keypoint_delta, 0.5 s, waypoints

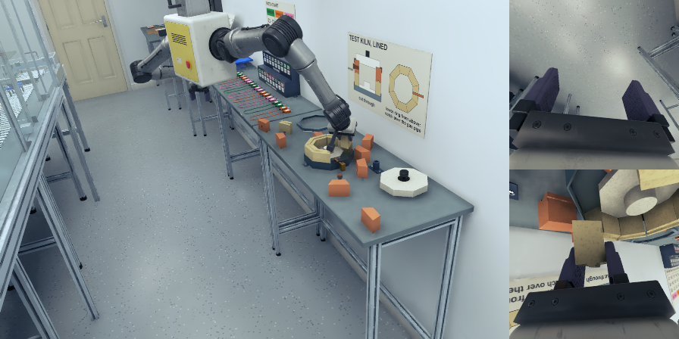R 276 668 1429, 28 77 57, -90 0 44, 32. L -418 754 2354, 0 100 0, 89 0 -46, 94. Base. Camera 1636, -6 48 88, 99 12 0

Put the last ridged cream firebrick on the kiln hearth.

R496533502491500503509500495 L500500500 B500500500
